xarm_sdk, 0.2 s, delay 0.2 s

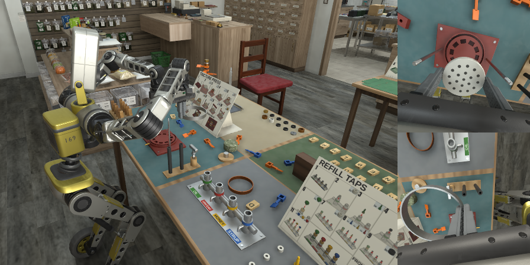R 318 -377 299, 0 0 -100, -100 4 0, 3. L 392 -83 193, 0 0 -100, -18 -98 0, 79. Base. Camera -342 -1265 817, 57 67 -48, 76 -65 0
right.set_servo_cartesian([318.2, -377.0, 298.6, -179.9, 0.1, -92.4])
right.set_gripper_position(22)
left.set_servo_cartesian([391.8, -83.2, 193.2, -179.8, -0.2, -10.2])
left.set_gripper_position(608)
base.move(0.0, 0.0, 0.0)

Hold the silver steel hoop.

right.set_servo_cartesian([318.4, -377.0, 299.1, -179.8, 0.1, -92.4])
right.set_gripper_position(3)
left.set_servo_cartesian([398.2, -86.2, 118.7, -180.1, 0.4, -9.6])
left.set_gripper_position(531)
